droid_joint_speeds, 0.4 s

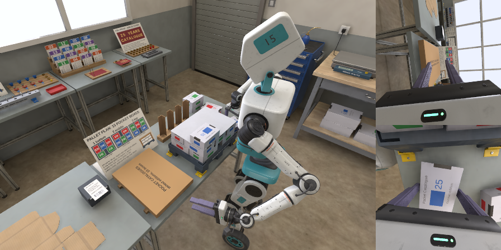R joints 81 75 -122 127 -120 60 -4, 280 -319 44, 0 0 -100, 92 -40 0, 123. L joints -65 3 46 109 -29 44 -28, 199 490 155, 98 6 -18, 18 1 98, 46. Torso joints 384. Base. Camera -49 999 1122, 37 -67 -64, -88 -48 0

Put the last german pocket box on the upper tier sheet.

[-0.03, -0.02, -0.01, -0.03, -0.02, -0.03, 0.01, 0.35, 0.00, 0.00, 0.00, 0.00, 0.00, 0.00, 0.00, 0.64, 0.000, 0.000, 0.000, 0.000]
